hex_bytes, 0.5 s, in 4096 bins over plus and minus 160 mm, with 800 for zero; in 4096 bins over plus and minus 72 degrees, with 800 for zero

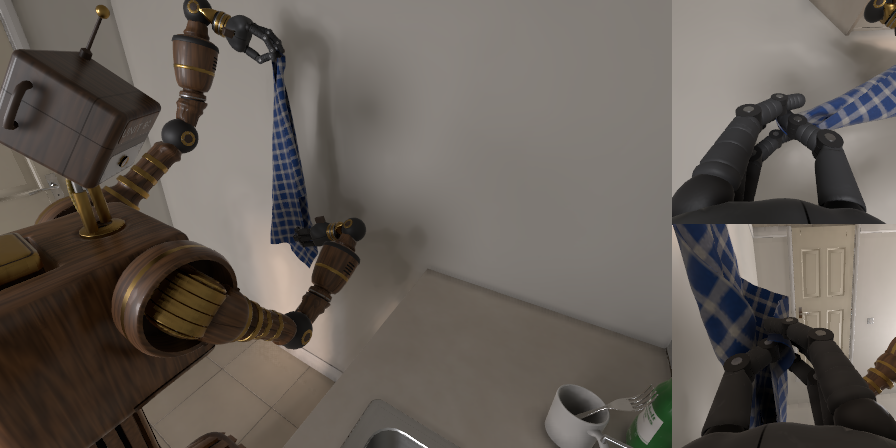R -141 550 998, -80 34 49, -52 0 -86, 0, tips 0 -4 144, 23 -12 140, 0 9 149, -23 -9 142. L -170 -23 1047, 89 45 -4, -44 88 16, 0, tips 0 1 142, 23 13 140, 0 -12 149, -23 11 141. Camera 1569, -1 45 89, 100 2 0

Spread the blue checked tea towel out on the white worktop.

800800800800800800FFD800800800800800800800800800800800800800800800800800800FFF800800800800800800800800800800800800
